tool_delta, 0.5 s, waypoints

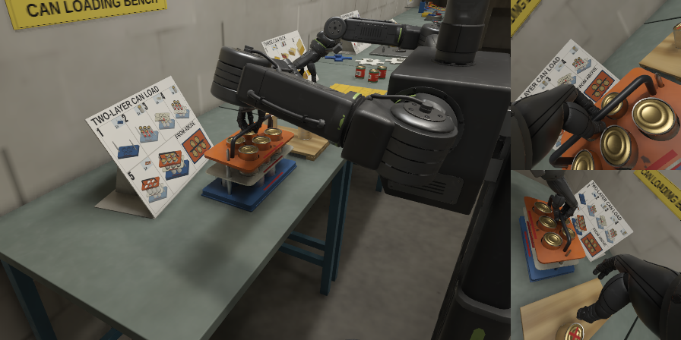R 148 348 1188, 0 100 0, -100 0 -9, 62, tips 13 2 104, 20 77 105, 5 76 105, -8 34 55, -18 32 50. L -10 413 993, -6 100 5, 84 8 -54, 2, tips 12 -29 104, 18 -44 106, 4 -43 102, -11 -43 102, -23 -49 91. Base. Camera 587, 0 49 87, 100 1 0

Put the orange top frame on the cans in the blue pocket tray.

R500500500500500500499t500500500i500500500m500500500l500500500 L499500500500500500530t500512499i500482499m500482503r500482501l500485500 B500500500
